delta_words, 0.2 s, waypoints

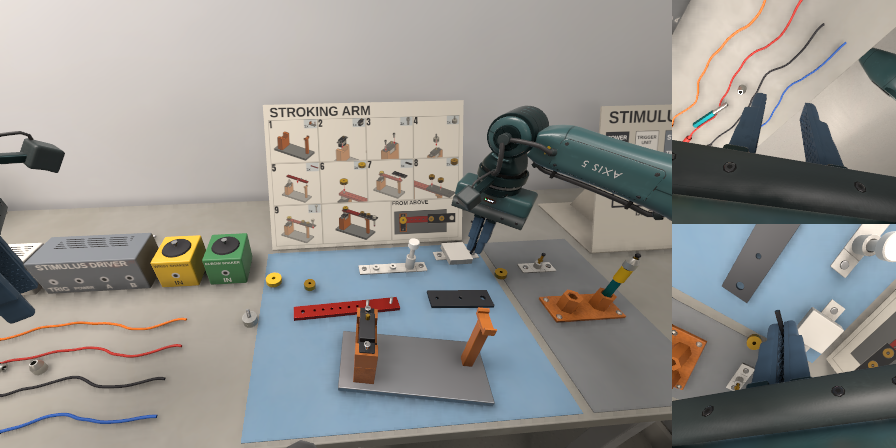R 254 366 421, 0 100 0, -78 0 63, 3. L -339 259 215, 0 100 0, 57 0 -82, 35. Base. Head -6 37. Camera 1301, 0 60 80, 100 0 0

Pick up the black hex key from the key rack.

R left 20 up 21 near 12 cw 23 close 3 L right 0 B500500500 E500500
